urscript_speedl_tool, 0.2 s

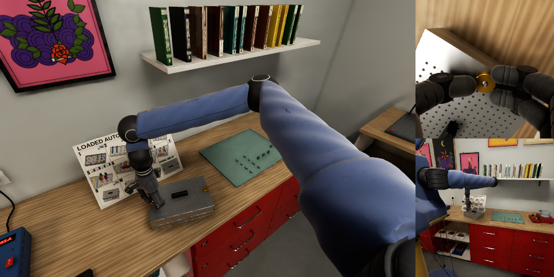R -231 685 492, 0 100 0, -72 0 69, 14, tips 0 -21 157, 15 16 160, -15 16 161. Base. Camera 757, 0 59 81, 100 0 0

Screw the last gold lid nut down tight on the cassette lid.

speedl(in_tool([-0.002, 0.001, 0.003, 0.00, 0.00, 0.00]), a=5)
rq_move(218)
set_thumb([0.000, -0.017, 0.000])
set_index([0.000, 0.016, 0.001])
set_middle([0.000, 0.017, 0.001])
set_base([0.000, 0.000, 0.00])
